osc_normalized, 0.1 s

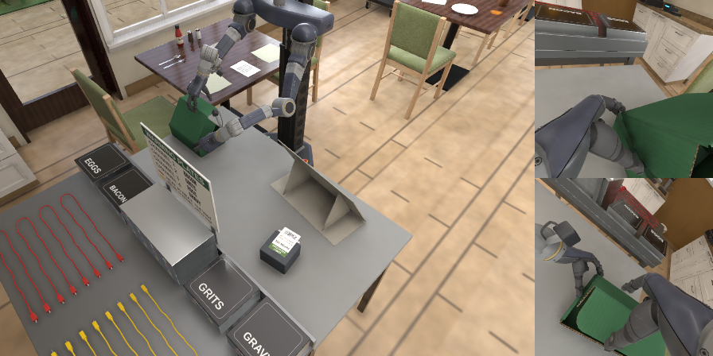R 591 29 1014, -11 0 -99, 99 0 -11, 90, tips 15 -6 125, 23 97 127, 6 101 125, -10 41 66, -21 39 59. L 664 104 867, -23 -70 -68, -97 14 18, 93, tips 15 7 125, 24 -100 126, 6 -102 125, -10 -40 66, -22 -40 60. Base. Camera 1352 1228 2035, -47 -47 -75, -71 71 0

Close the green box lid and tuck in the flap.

[0.020, 0.005, -0.043, 0.008, 0.075, 0.007, -0.81, -0.006, -0.061, -0.011, 0.000, 0.024, -0.006, 0.001, 0.011, -0.006, 0.000, -0.006, 0.012, 0.000, -0.006, 0.013, -0.008, -0.002, -0.022, 0.003, 0.016, -0.015, -0.61, 0.000, -0.058, 0.014, -0.001, 0.031, 0.013, 0.000, 0.031, 0.005, 0.000, -0.001, -0.016, 0.005, 0.000, -0.013, 0.000, 0.000, 0.000]
